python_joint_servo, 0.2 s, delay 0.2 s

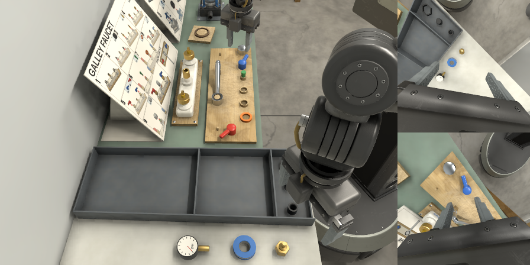R joints 108 54 -122 132 -70 -4 129, 389 -347 107, 1 0 -100, -57 82 -1, 50. L joints 111 24 -110 78 -84 21 141, 602 250 239, 0 0 -100, 0 100 0, 110. Torso joints 779. Camera 838 406 761, -22 -58 -78, -90 42 -7
right.servo_j([1.877, 0.944, -2.122, 2.297, -1.229, -0.069, 2.253])
right.gripper.move(0.050)
left.servo_j([1.937, 0.425, -1.912, 1.358, -1.462, 0.363, 2.466])
left.gripper.move(0.110)
torso.move(0.779)

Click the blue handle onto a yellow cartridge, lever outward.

right.servo_j([1.735, 0.926, -2.140, 2.278, -1.167, -0.203, 2.186])
left.servo_j([1.937, 0.426, -1.912, 1.360, -1.462, 0.363, 2.468])
